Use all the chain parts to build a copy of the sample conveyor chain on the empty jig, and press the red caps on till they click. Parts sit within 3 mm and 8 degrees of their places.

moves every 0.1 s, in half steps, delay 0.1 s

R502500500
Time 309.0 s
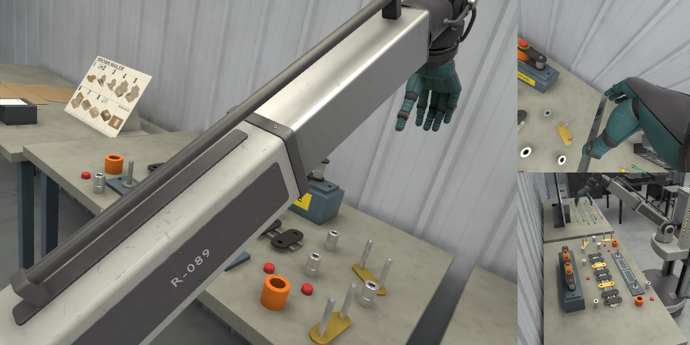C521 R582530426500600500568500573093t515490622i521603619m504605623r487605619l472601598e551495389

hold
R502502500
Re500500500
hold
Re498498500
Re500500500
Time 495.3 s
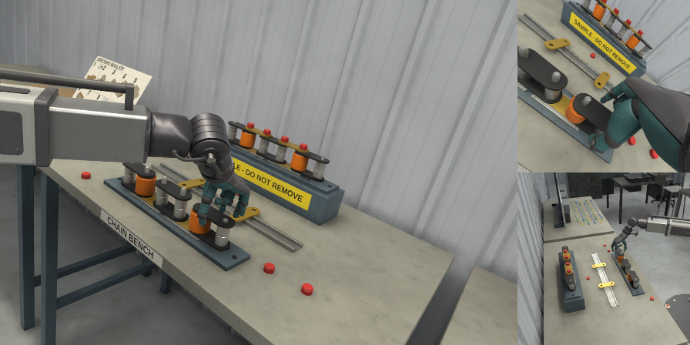C521 R496600431493600506554499584034t514506622i522582624m505529574r487586620l472585605e465552393

hold
Rt501503500i499503500
Rr500499500
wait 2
R502474502500524500500
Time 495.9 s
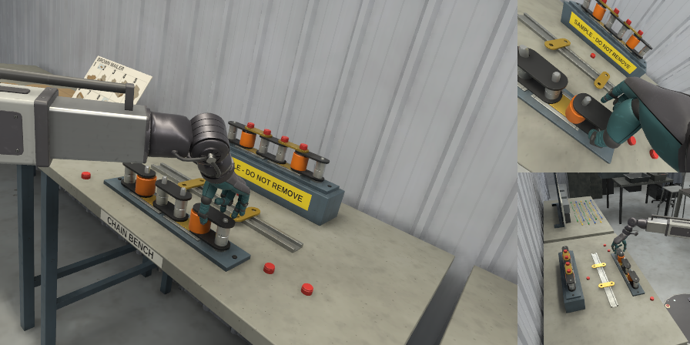C521 R496600431493600506553499584030t515512622i521585623m505529574r487582620l472585605e465552393

R502448506498546500500
R506444518498556500500
R514456534500556500500
R522480546500556500500
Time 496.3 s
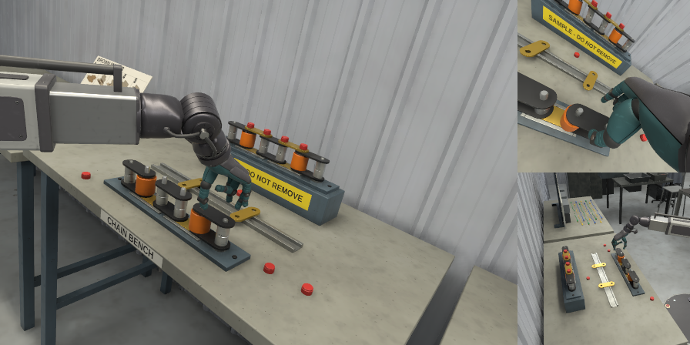C521 R497591433494600508578500563030t515512622i521585623m505529574r487582620l472585605e458543400

R526504554498556500500
R526518556498556498500
R524526556500556498500
R524530556500556498500
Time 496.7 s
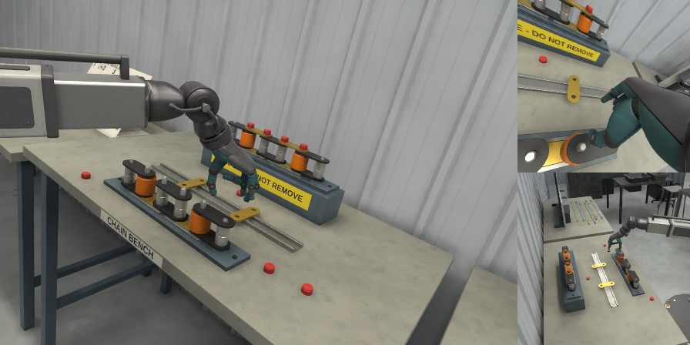C521 R503592444498600509597500526030t515512622i521585623m505529574r487582620l472585605e457545418

R526530556498556500500
R524530554498556500500
R524530554498556500500
R524530554500556498500
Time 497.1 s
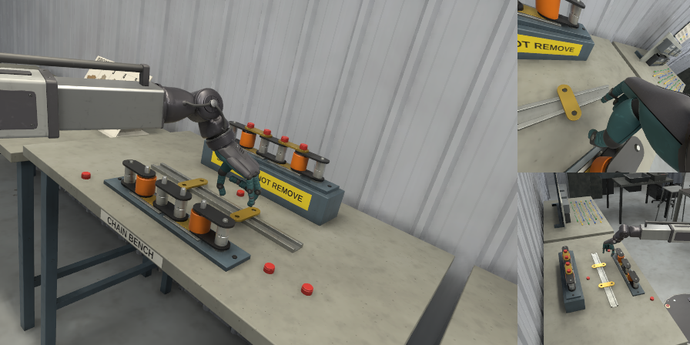C521 R508598456501600509599500484030t515512622i521585623m505529574r487582620l472585605e460550439

R524530554500556500500
R524528554498554500500
R524526548498550500500
R514516530500530500500
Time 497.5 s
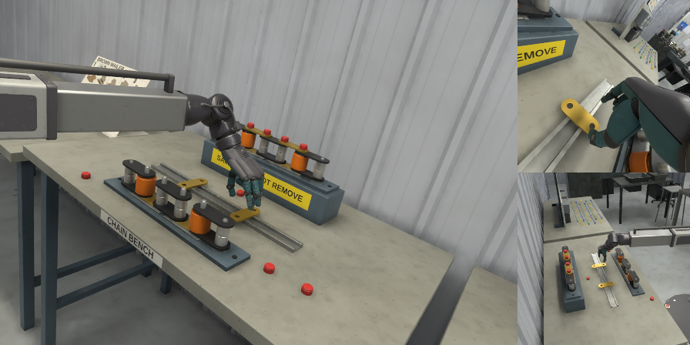C521 R513604468505600507584500446030t515512622i521585623m505529574r487582620l472585605e468555461

R504506510500510500500
hold
hold
hold
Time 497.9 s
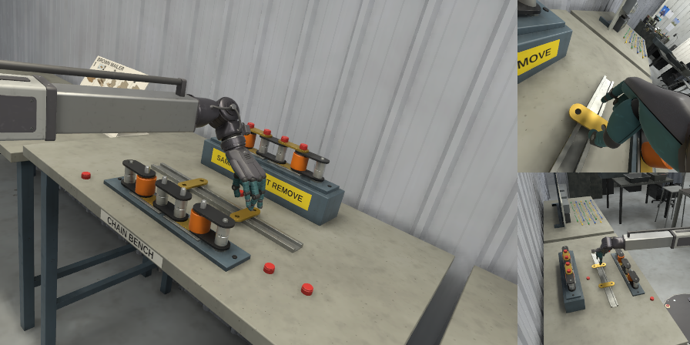C521 R514606470506600507579500438030t515512622i521585623m505529574r487582620l472585605e469556463

R502500500
hold
R502500498
hold
R502500500
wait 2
